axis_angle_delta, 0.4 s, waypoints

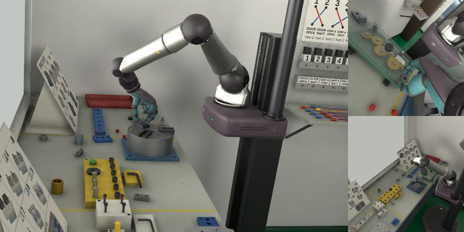R 391 -63 70, 0 0 -100, -99 -16 0, 29, tips 15 25 124, 23 69 125, 6 68 125, -10 40 65, -21 39 59. Base. Camera 741 1627 631, -26 -92 -30, -97 23 11

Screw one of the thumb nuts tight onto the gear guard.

position: 0.0 0.0 0.1; gripper: 2.3; thumb: 0.0 -0.2 0.1; index: 0.0 -0.6 0.0; middle: 0.0 -0.8 0.0; ring: 0.0 0.0 0.0; little: 0.0 0.0 0.0
base: 0.0 0.0 0.0
